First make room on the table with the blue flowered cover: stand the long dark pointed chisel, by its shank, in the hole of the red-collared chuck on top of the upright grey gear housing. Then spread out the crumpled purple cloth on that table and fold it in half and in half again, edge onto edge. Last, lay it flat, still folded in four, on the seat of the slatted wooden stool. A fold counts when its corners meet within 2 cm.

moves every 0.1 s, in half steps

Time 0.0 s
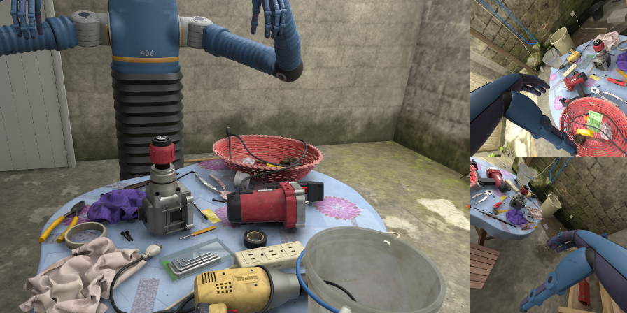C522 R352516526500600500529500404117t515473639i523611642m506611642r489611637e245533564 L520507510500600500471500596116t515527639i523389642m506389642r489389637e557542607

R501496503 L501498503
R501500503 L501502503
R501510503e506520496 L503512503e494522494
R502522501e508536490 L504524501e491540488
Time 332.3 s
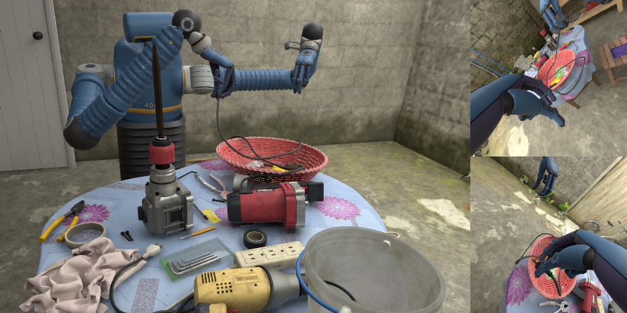C522 R489556531499599510600500508014t515527644i524555642m506555643r491536557e381589517 L565560584497600492531508595036t515485644i523433642m506433643r491468571e586569714

hold
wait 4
Rt501512500m500492496
hold
hold
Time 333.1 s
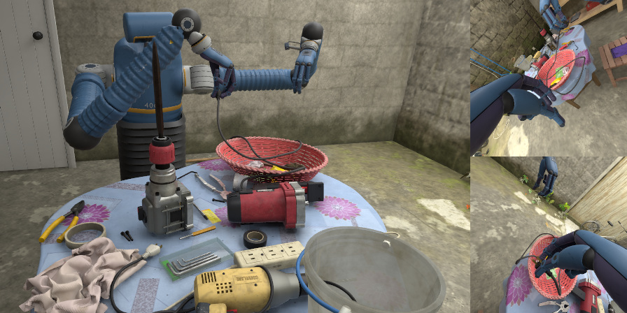C522 R489556531499599510600500508014t515526644i524555642m507555643r491536557e381589517 L565560584497600492531508595036t515485644i523433642m506433643r491468571e586569714

hold
hold
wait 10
Rt503513500m499492495
hold
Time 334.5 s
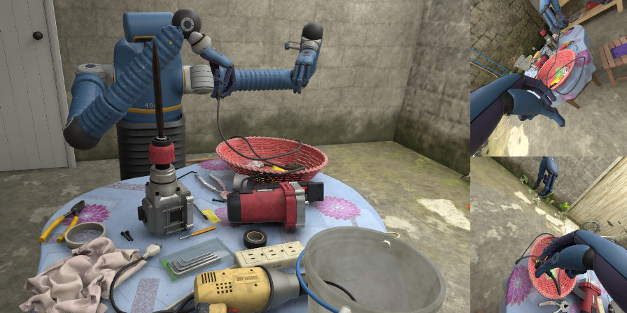C522 R489556531499599510600500508014t515526644i524555642m507555643r491536557e381589517 L565560584497600492531508595036t515485644i523433642m506433643r491468571e586569714

hold
hold
hold
hold
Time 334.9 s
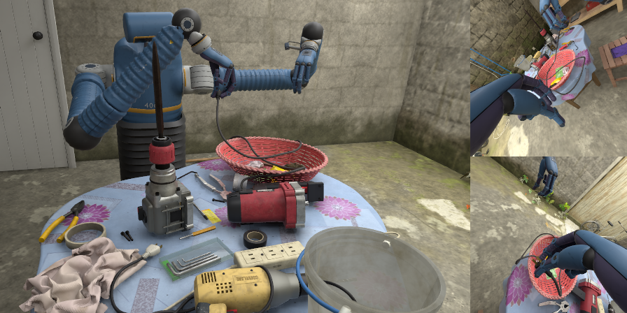C522 R489556531499599510600500508014t516526645i524555642m507554642r491536557e381589517 L565560584497600492531508595036t515485644i523433642m506433643r491468571e586569714

hold
hold
Rt501513499
hold
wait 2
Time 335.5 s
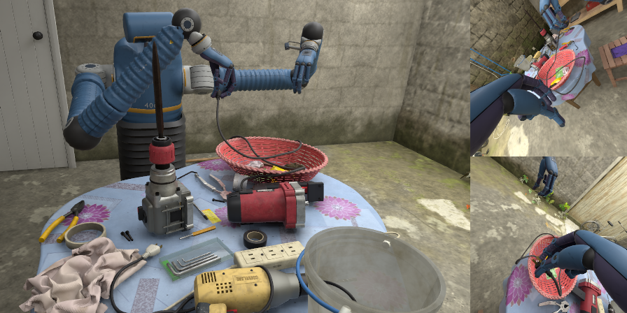C522 R489556531499599510600500508014t515526644i524555642m507555642r491536557e381589517 L565560584497600492531508595036t515485644i523433642m506433643r491468571e586569714

hold
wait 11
Rt500513500m500492496
hold
hold
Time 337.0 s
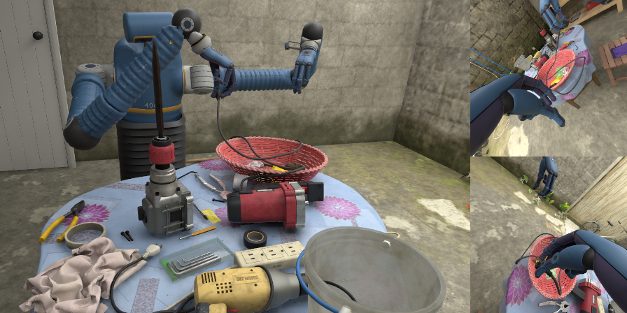C522 R489556531499599510600500508014t514526644i524555642m507555642r491536557e381589517 L565560584497600492531508595036t515485644i523433642m506433643r491468571e586569714

hold
hold
hold
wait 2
Rt503513500m499492496
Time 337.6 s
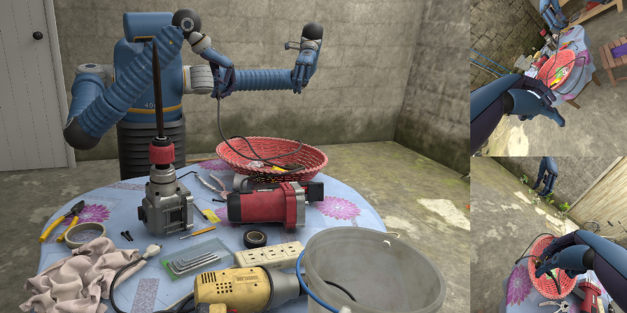C522 R489556531499599510600500508014t514526645i524555642m507555642r491536557e381589517 L565560584497600492531508595036t515485644i523433642m506433643r491468571e586569714

hold
hold
hold
hold
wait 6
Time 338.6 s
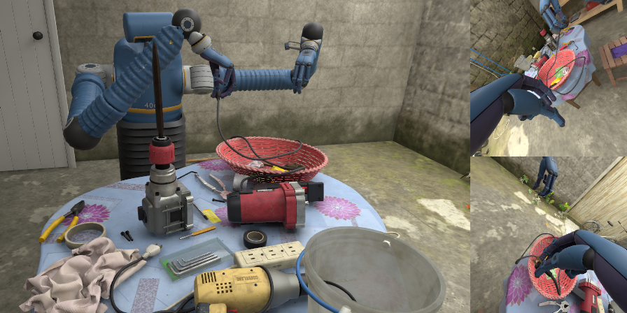C522 R489556531499599510600500508014t515526645i524555642m507555642r491536557e381589517 L565560584497600492531508595036t515485644i523433642m506433643r491468571e586569714

hold
hold
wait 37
Rt501513499i498493497
hold
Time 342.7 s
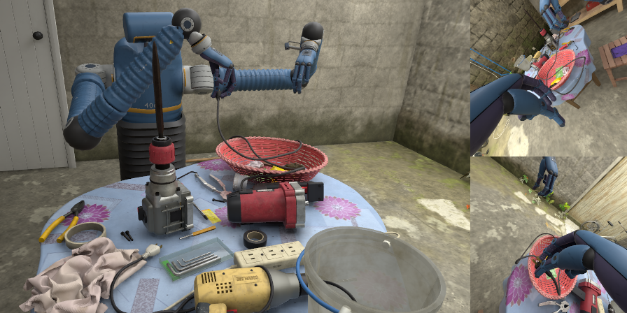C522 R489556531499599510600500508014t515526644i523555642m507555642r491536557e381589517 L565560584497600492531508595036t515485644i523433642m506433643r491468571e586569714

hold
hold
hold
hold
R500504500499500497500e494504500
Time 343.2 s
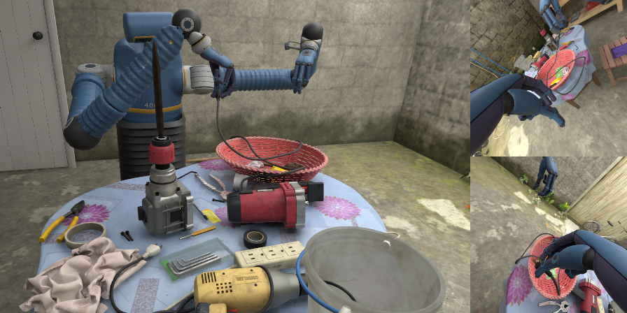C522 R490556531499599510600500508014t515527644i523555642m507555642r491536557e381589517 L565560584497600492531508595036t515485644i523433642m506433643r491468571e586569714

R505514498500500494500e484504496
R512526496500500489500e472508494
R517538495497500486500e465512492
R519544494497500484500e464518493
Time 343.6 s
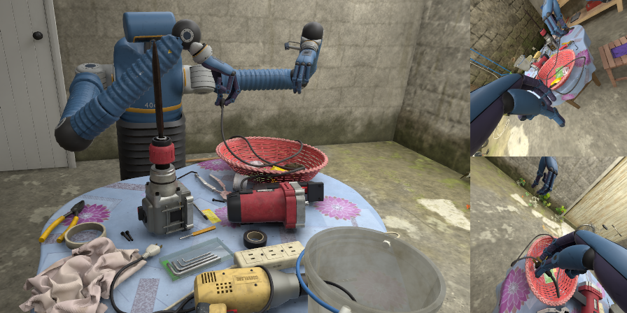C522 R493562530506599509599494508014t515527644i523555642m507555642r491536557e374590516 L565560584497600492531508595036t515485644i523433642m506433643r491468571e586569715

R522548493497498484500e477536500
R518546496497498484500e488550509
R515546501497500486500e492556510 L499496502
R508540507498500489500e492550510
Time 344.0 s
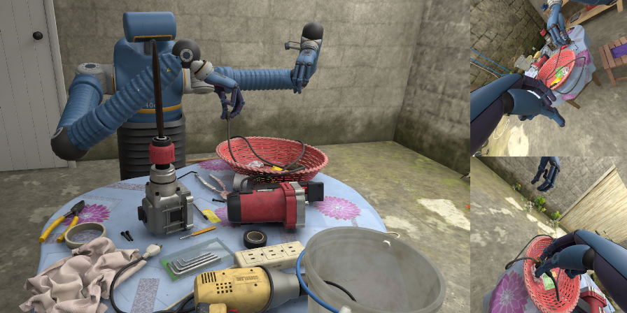C522 R498574529517598507598482509014t515527644i523555642m507555642r491536557e370599517 L565560584497600492531508595036t515485644i523433642m506433643r491468571e586569715

R505540510499500491500
R502536513499500491500
R500538513498500493500
R500536513499500496500
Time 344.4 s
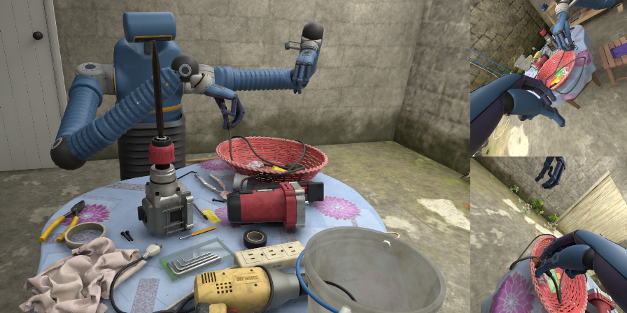C522 R499583532522597506597477510014t515527644i523555642m507555642r491536557e367608518 L565560584497600492531508595036t515485644i523433642m506433643r491468571e586569715

R500530513499500496500
R498522512
R496518511
R496516511
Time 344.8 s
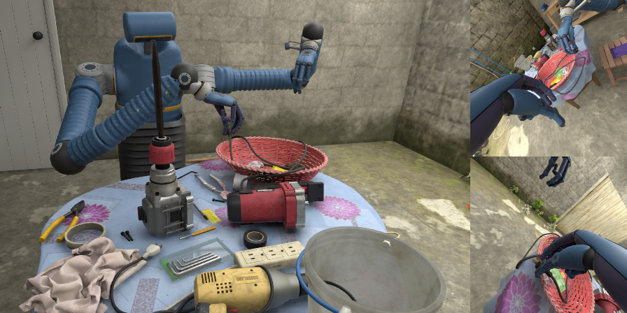C522 R499588534524597506597476510014t515527644i523555642m507555642r491536557e365613520 L565560584497600492531508595036t515485644i523433642m506433643r491468571e586569715

R498514512
R498508510
R497504508
hold
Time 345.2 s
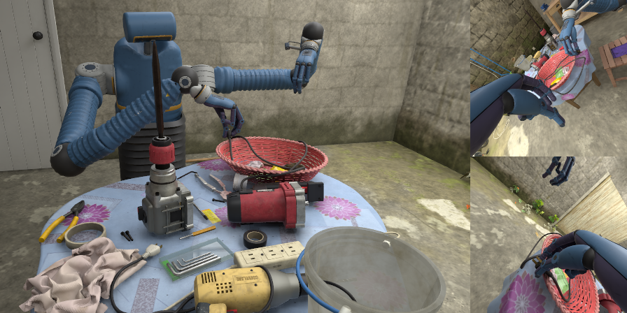C522 R499591536524597506597476510014t515527644i523555642m507555642r491536557e365615521 L565560584497600492531508595036t515485644i523433642m506433643r491468571e586569715

hold
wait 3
R497498501
Rt500509500i499494498m499494497
R497498501t500503500i500498499m500498499
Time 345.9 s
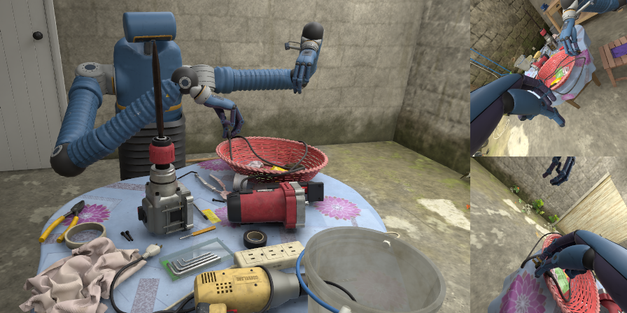C522 R499591535524597506597476510014t515526644i523556643m506555642r491536557e365616521 L565560584497600492531508595036t515485644i523433642m506433643r491468571e586569715

Rt500499500i500501500m500501500
hold
Rt500499500i500501500m500501500
Rt500499500
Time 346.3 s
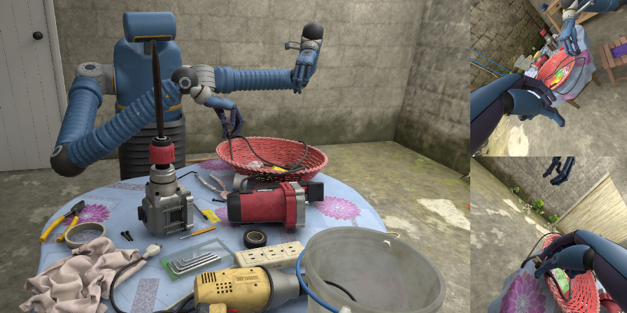C522 R499592536524597506597476510018t515525644i524557643m507557643r491536557e365616521 L565560584497600492531508595036t515485644i523433642m506433643r491468571e586569715

hold
hold
Rt500498500i500501500m500501500
Rt500496500i500504499m500505499r500499502
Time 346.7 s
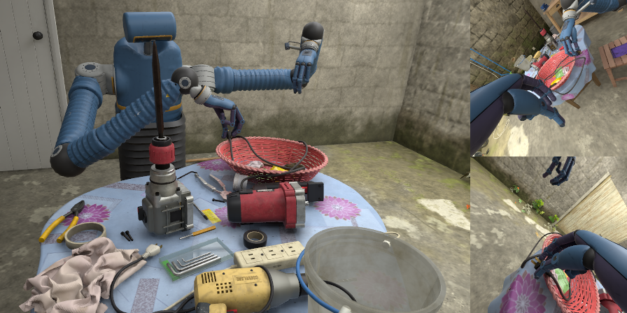C522 R499592535524597506597476510020t515523644i524558643m507558643r491536558e365616521 L565560584497600492531508595036t515485644i523433642m506433643r491468571e586569715

Rt500497500r500498506
Rt500499500i500502500r500498506
Rr500499507
Rr500498506
